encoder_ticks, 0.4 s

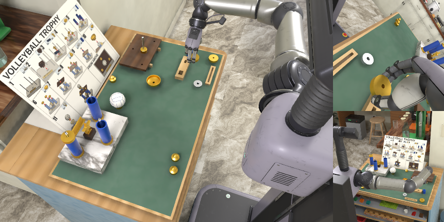R joints 122 89 48 83 -51 -84 -100, 375 -406 83, 1 0 -100, 4 100 0, 32, tips 13 15 104, 20 60 105, 6 60 105, -8 35 48. Torso joints 742. Base. Camera 207 372 866, 19 -53 -83, -94 -33 -1
3433,3066,2594,2992,1462,1088,912,32,13,15,104,20,60,105,6,60,105,-8,35,48,742,0,0,2048

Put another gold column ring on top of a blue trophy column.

3475,3025,2627,3086,1465,1165,1138,17,14,30,101,19,52,104,5,52,103,-9,36,47,742,0,0,2048
